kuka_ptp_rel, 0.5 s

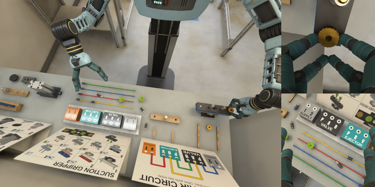R joints -12 35 22 131 59 -83 73, 447 -301 286, 58 34 -74, 50 -87 0, 112, tips 19 -66 131, 19 66 131, -19 66 131, -19 -66 131. L joints 10 57 -18 89 58 -85 18, 425 440 106, -1 0 -100, -99 -17 1, 26, tips 19 22 131, 19 -20 131, -19 -6 131, -19 7 131. Torso joints 832. Base. Camera 649 -21 803, -33 -9 -94, -16 99 -4

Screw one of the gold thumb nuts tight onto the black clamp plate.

R: PTP_REL {A1 -0.16, A2 -0.06, A3 0.19, A4 0.11, A5 0.08, A6 -0.01, A7 -0.08}
L: PTP_REL {A1 4.26, A2 0.73, A3 -5.02, A4 -1.82, A5 1.20, A6 1.08, A7 -28.10}
L: GRIP(5.2)
L: SET_thumb({thumb_x 0.0, thumb_y -20.2, thumb_z -10.4})
L: SET_index({index_x 0.0, index_y 29.7, index_z -20.2})
L: SET_middle({middle_x 0.0, middle_y 26.8, middle_z -24.5})
L: SET_ring({ring_x 0.0, ring_y -26.8, ring_z -23.3})
